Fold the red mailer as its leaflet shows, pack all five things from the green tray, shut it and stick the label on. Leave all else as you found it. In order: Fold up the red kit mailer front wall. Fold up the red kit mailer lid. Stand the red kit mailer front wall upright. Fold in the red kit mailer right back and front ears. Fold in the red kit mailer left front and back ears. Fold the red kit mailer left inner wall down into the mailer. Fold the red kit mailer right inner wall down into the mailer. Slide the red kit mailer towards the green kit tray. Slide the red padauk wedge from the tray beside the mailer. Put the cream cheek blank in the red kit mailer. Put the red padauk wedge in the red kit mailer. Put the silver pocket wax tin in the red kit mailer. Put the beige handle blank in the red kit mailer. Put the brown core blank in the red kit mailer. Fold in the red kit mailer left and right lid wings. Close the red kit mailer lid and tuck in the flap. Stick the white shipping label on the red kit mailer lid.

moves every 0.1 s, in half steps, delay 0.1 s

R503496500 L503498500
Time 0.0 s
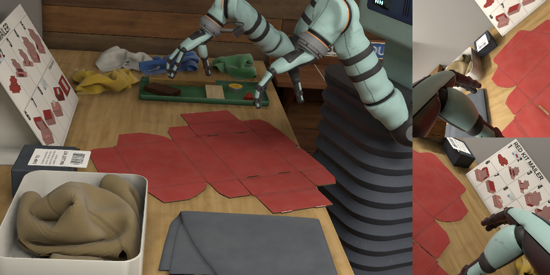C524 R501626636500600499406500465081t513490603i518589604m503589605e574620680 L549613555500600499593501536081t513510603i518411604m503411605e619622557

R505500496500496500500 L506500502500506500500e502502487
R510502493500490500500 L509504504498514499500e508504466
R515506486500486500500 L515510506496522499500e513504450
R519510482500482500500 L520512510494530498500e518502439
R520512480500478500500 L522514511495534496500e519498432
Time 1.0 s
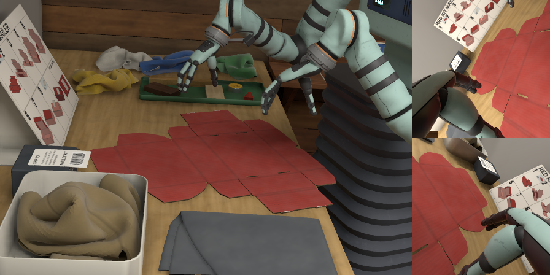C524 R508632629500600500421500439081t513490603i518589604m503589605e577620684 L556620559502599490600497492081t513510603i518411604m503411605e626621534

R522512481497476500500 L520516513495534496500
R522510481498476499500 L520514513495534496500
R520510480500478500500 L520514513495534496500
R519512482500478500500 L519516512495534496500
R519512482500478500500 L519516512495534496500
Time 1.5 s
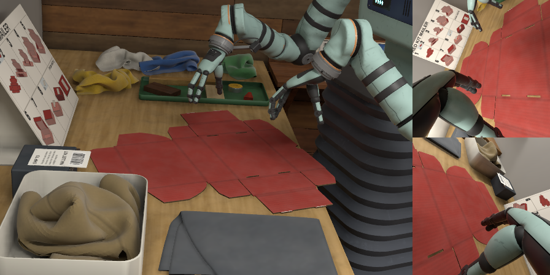C524 R513636623500600499436499423081t513490603i518589604m503589605e578620686 L561625562501599484592493461081t513510603i518411604m503411605e630619526

R519512482500478500500 L520516513495534496500
R520510480500478500500 L520514513495534496500
R522510481500478500500 L520514513495534496500
R520510483498478499500 L520514513495534496500
R519512482498476499500 L520516513495532496500
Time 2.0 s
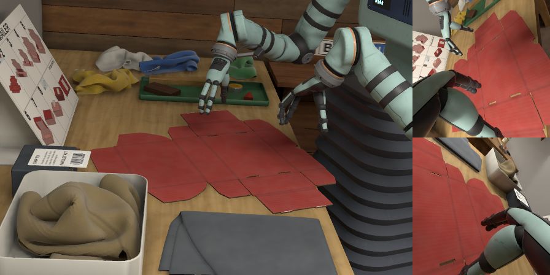C524 R517639618500600500452500412081t513490603i518589604m503589605e577619686 L565629565498598479576488436081t513510603i518411604m503411605e632617521

R519512482500478500500e497502490 L520518513495532496500
R520512480500478500500 L522518511495534496500
R521512478500478500500 L522516511495534496500
R520510480500478500500 L520514513495534496500
R520512480500478500500 L520514513495534496500e497498498
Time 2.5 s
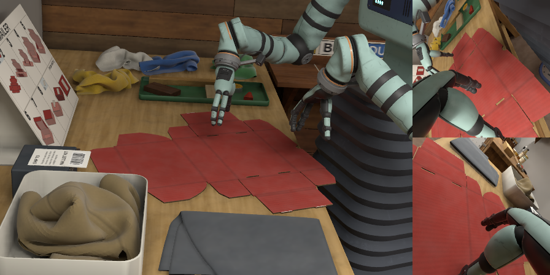C524 R523644612500600500474500403081t513490603i518589604m503589605e576619685 L570635568493597475549482415081t513510603i518411604m503411605e633615517

R519512482500478500500 L520516513494534495500
R520516483500478500500 L520516513494534495500
R519518482500478500500 L522516511495532496500
R518528483500480500500 L522516511495532496500
R515542486498484499500 L520518510495534496500e496500502
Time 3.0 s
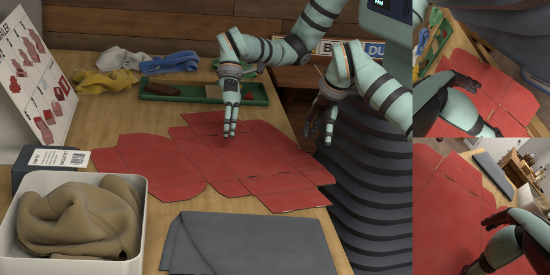C524 R527649607500600500495500400081t513490603i518589604m503589605e574619683 L575640572488596473518475405081t513510603i518411604m503411605e632615516

R510542493498490499500 L519520512495534496500
R507528498 L519522514495534496500
R504516501 L518526513494534498500
R502508501 L517530510494532498500
R500502500e506502492 L514540511494532495500
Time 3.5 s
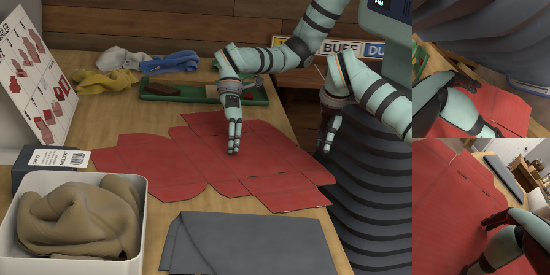C524 R529658605501600499501499400081t513490603i518589604m503589605e576620681 L579647575482594473486470406081t513510603i518411604m503411605e631615517

L510554513494534495500
R503500500 L507554510495528496500e504512521
L506540505498520499500
R502500501 L506522502497512500500
R502500501
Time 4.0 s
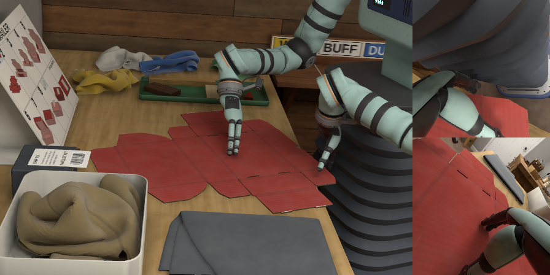C524 R529659605501600499501499400081t513490603i518589604m503590605e577621680 L581659577478594474462467414081t513510603i518411604m503410605e631617521

L500498500500500500500
hold
hold
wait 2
L503494500
hold
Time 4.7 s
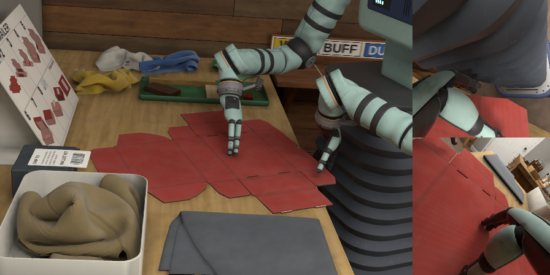C524 R529659605501600499501499400081t513490603i518589604m503590605e577621680 L581660577478594473462466414081t513510603i518411604m503410605e631617521

hold
hold
R502502501 L498498499
L495498496
Rm501499501 L495498496
L497496498
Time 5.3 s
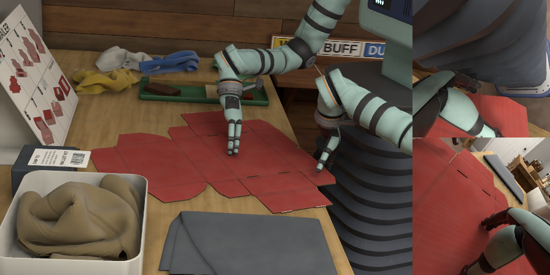C524 R529659605500600499501499400081t513490603i518589604m503590605e577621680 L581660577478594473462466414081t513510603i518411604m503410605e630616521

L498492499
L500488500
L502484501
Rm500499501 L500480500
L498480499
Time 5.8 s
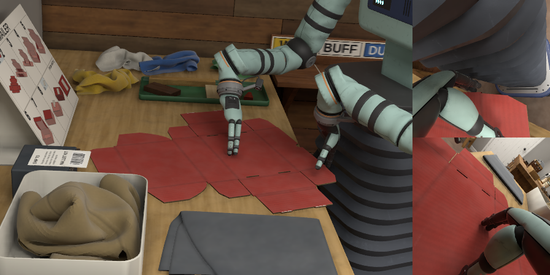C524 R529659605500600498501498400081t513490603i518589604m504590605e577621680 L580657577478594473462466414081t513510603i518411604m504410605e629616520

L497478500
L496476499m499502500
L494476495
L492476497m498503501e490496497
L490474497m498504501
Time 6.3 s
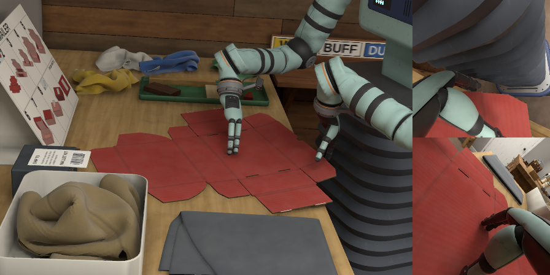C524 R529658605500600498501498400081t512489603i518589604m503590605e577621680 L579652576478594473461466414081t513510603i518411604m504408605e626614518

L485474496m498505501
Rm501499500 L482474494
R502504501 L483478492m500499500
L483480492
L482482491
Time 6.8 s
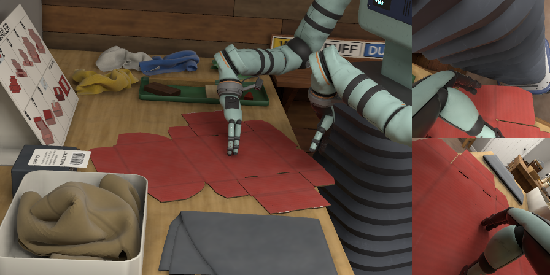C524 R529659605500600498501498400081t513489603i518589604m504590605e577621680 L574646574478594473462466414081t513510603i518411604m503411606e621611516

L480484490
L478486489
L478486489
L477488490
Rm500498501 L477492490e490498503
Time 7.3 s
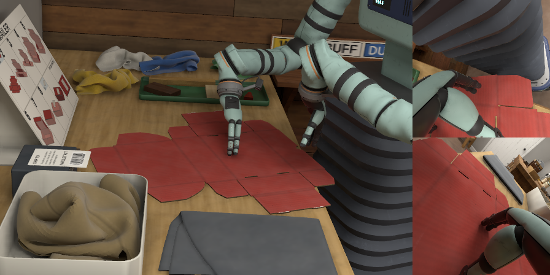C524 R529659605500600498501498400081t513489603i518589604m504590605e577621680 L568642572478594473462466414081t513510603i518411604m503410606e616608514

L480494490
L482496491
L483498492
L485498494
L485498494
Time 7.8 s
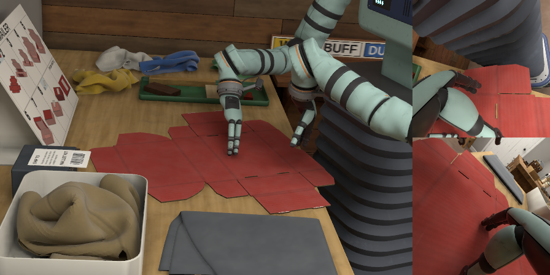C524 R529659605500600498501498400081t513489603i518589604m504590605e577621680 L563642569478594473462466414081t513510603i518411604m503410606e613606515

L486498495
L490498497
L492500497
L494498498
L496498499
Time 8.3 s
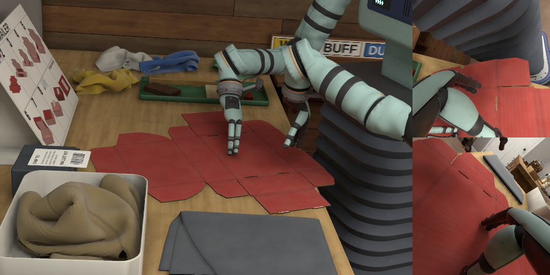C524 R529659605500600498501498400081t513489603i518589604m504590605e577621680 L559642568478594473462466414081t513510603i518411604m503410606e611606515

L498498499
hold
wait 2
Lt515493502i501494498m501497499
Lt540468497i502483491m501487497
Lt549442483i503476485m500478493
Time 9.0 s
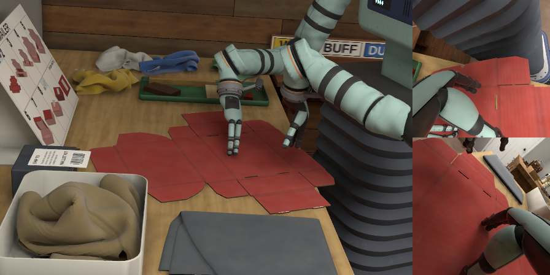C524 R529659605500600498501498400081t513489603i518589604m504590605e577621680 L559642568478594473462466414081t516509604i518410604m503410605e611606515

Lt531426466i504475480m500469485
Rm500497501 Lt497431461m500478487
Lt482455473m500486490
Lt486478485i501497497m500494495
Lt494494496i500505504m500501500
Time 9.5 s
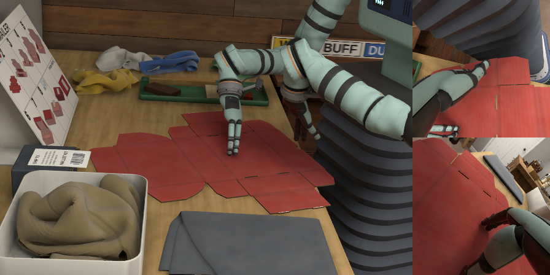C524 R529659605500600498501498400081t513489603i518589604m503590605e577621680 L559642568478594473462466414029t556421567i522383586m503375590e611606515

Lt500501501i498523510m500517510
Lt503504504i497541507m501538511
Lt504505504i498541497m501547503
Lm500536495
Lm500518494
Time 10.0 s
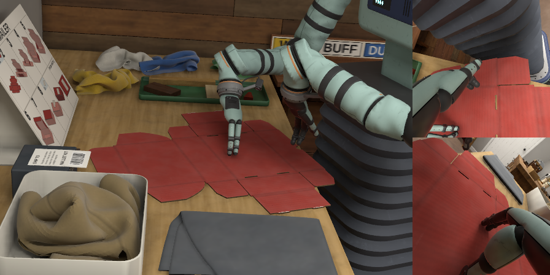C524 R529659605500600498501498400081t513489603i518589604m503590605e577621680 L559642568478594473462466414000t552417566i520422594m504411600e611606515

Li500503498m500506497
Li500501499m500502499
Lt504507504
Lt501507504
Lt505509504
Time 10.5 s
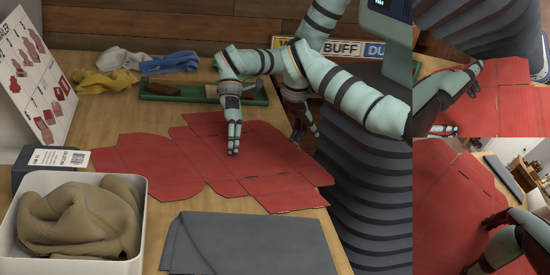C524 R529659605500600498501498400081t513489603i518589604m503590605e577621680 L559642568478594473462466414000t555421568i520433588m504429594e611606515

Lt520524506
Lt521524505
Lt518527504
Lt510528504
Lt505526504
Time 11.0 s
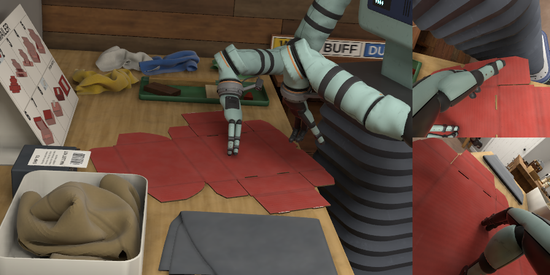C524 R529659605500600498501498400081t513489603i518589604m503590605e577621680 L559642568478594473462466414005t576448576i520433588m504429594e611606515

Lt502526504
Lt501526501
Lt500526499
Lt497526498
Lt495526497
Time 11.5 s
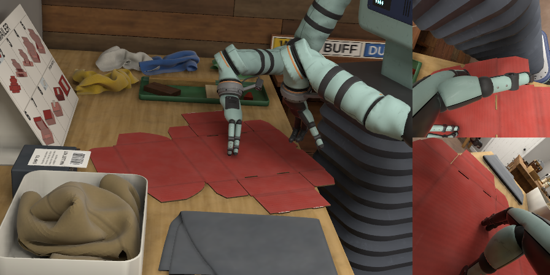C524 R529659605500600498501498400081t513489603i518589604m503590605e577621680 L559642568478594473462466414045t581488580i520433588m504429594e611606515

L506498502t495520498
R502504501 L523504510500498497500t495513499
L541510518500494497500t493507503e521516506
R502506501 L549512524498492496500t489506506
L550512527498492496500t487504508
